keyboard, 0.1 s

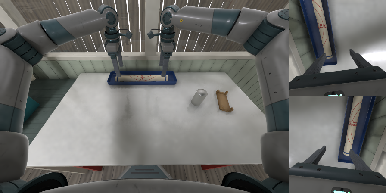R 110 346 528, 0 100 1, -1 -1 100, 100. L -155 346 524, 0 100 1, 1 1 -100, 101. Base. Head 0 49. Camera 1339, 0 76 66, 100 0 0

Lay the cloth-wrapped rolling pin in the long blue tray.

R> d5 r4 s13 z14 L> a5 r4 s14 z13
